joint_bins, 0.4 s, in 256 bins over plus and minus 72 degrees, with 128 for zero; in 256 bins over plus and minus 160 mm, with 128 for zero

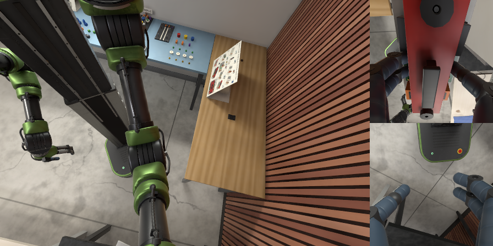R joints 7 -55 132 -32 -76 -92, 117 -259 166, -4 16 -99, -3 99 16, 62, tips 0 -40 145, 12 39 146, -12 39 146. L joints -12 59 85 23 -108 159, 694 54 628, 0 0 -100, 68 -74 0, 46, tips 0 32 145, 12 -29 146, -12 -32 147. Torso joints 838. Base. Camera 521 168 1069, -31 27 -91, 44 89 11

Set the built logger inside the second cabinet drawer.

128 128 128 128 128 128 126 128 128 128 128 128 128 128 128 128 128 128 128 128 128 128 62 128 128 128 128 128 128 128 128 128 128 123 129 125
